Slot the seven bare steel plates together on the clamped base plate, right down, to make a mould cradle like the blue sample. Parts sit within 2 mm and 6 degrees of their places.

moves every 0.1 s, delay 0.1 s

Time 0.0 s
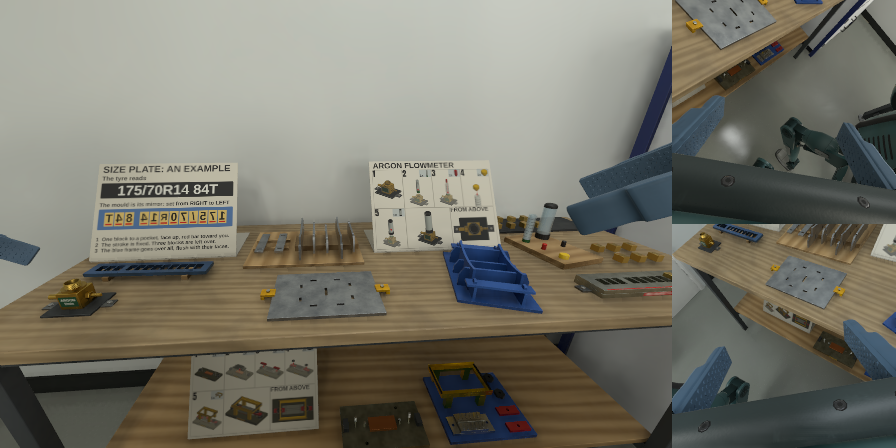C520 R548515302442559557569499572110e628541261 L426530300573561531556472422110e364549234 E494521

hold
B503498498
B512494491
B523489482
B534484474
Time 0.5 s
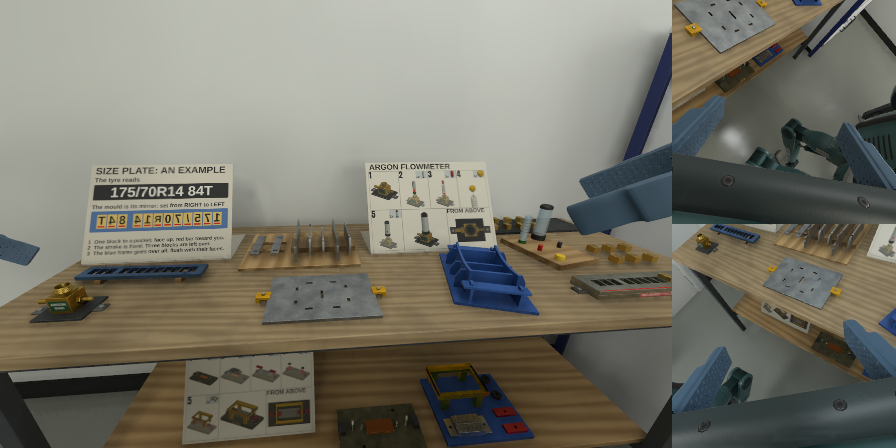C520 R548515302443559557569498572110e628541262 L426530300573560531556472422110e364550234 E494521

B544479467
B551475462
B555472458
B556471457
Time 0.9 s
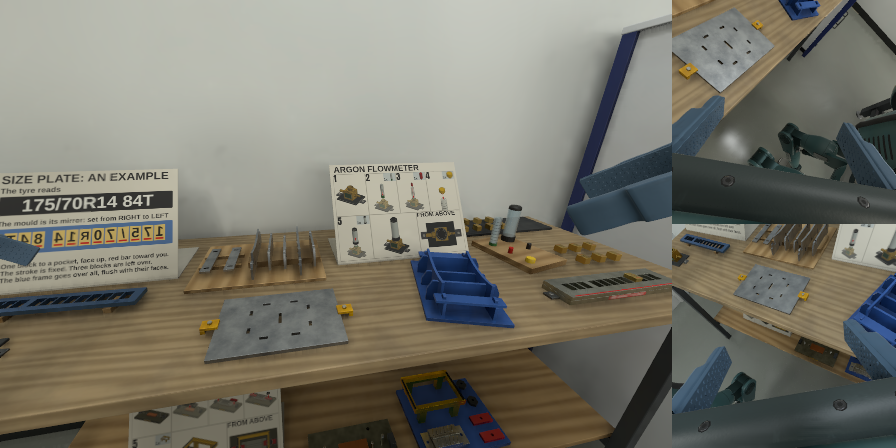C521 R548516302443559557569499572110e628541261 L426531300573561531556472422110e364549234 E494521

B555471457
B552473459
B546476464
B539481470
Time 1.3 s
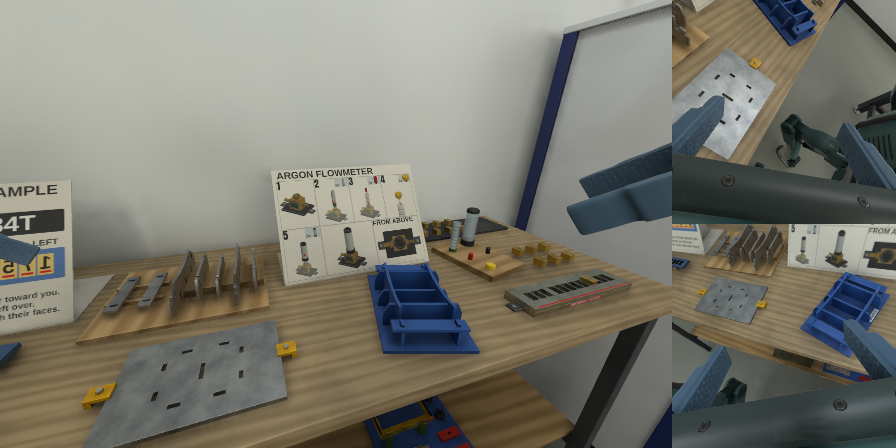C521 R548516302442559556569499572110e628541261 L426531300573561531556472422110e364549234 E494521

B529486477
B519491485
hold
hold
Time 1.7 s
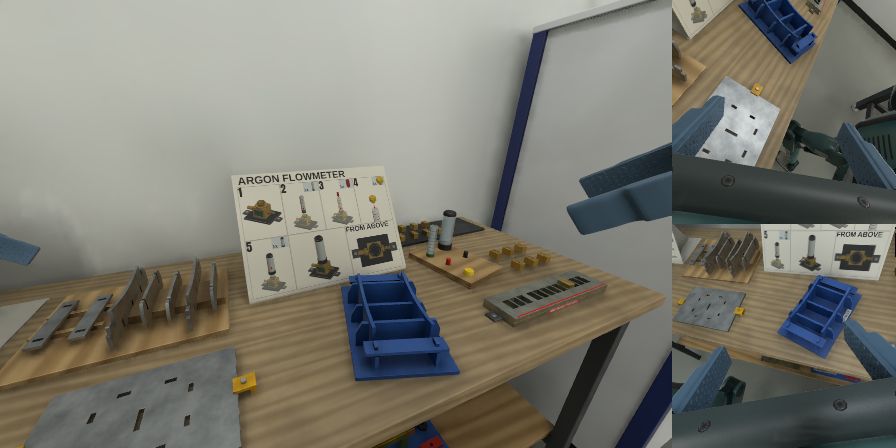C521 R548516302442559556569499572110e627541261 L426530300573561531556472422110e364549234 E494521

hold
hold
hold
hold
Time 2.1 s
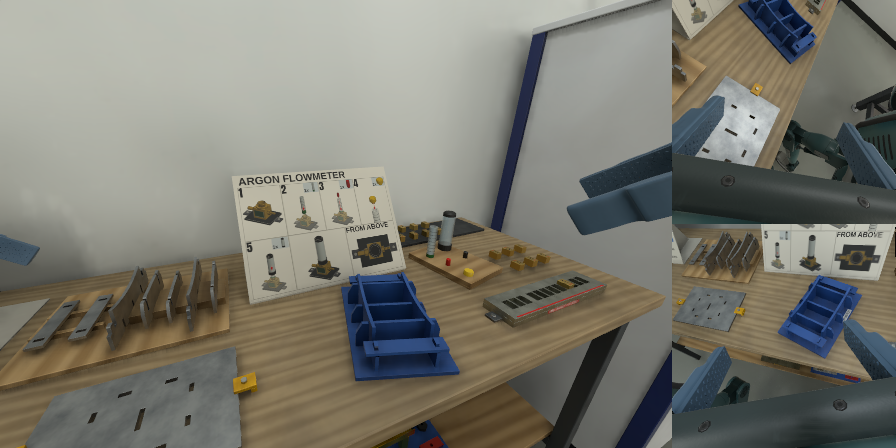C520 R548516302442559557569499572110e628541261 L426530300573561531556472422110e364549234 E494521

hold
E508502
E532506
E566513
E597519
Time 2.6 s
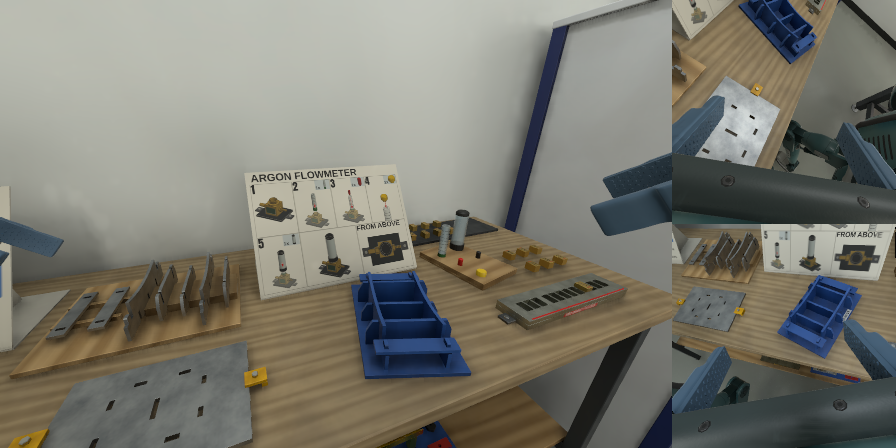C522 R557515296449559563577499564110e631540246 L435530308576561523547472416110e366549249 E500522

E615523
E614523
E595519
E561512
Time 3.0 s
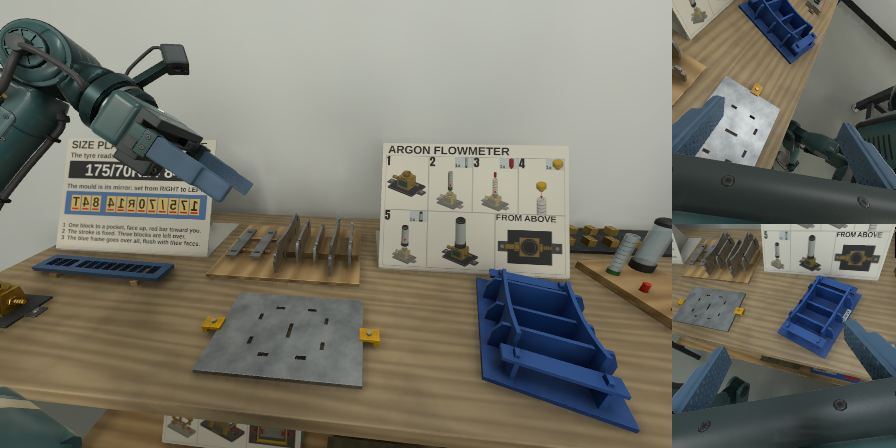C527 R582513261484559579598499521110e626538184 L480528328578561485503472404110e391547308 E528527

hold
hold
hold
hold
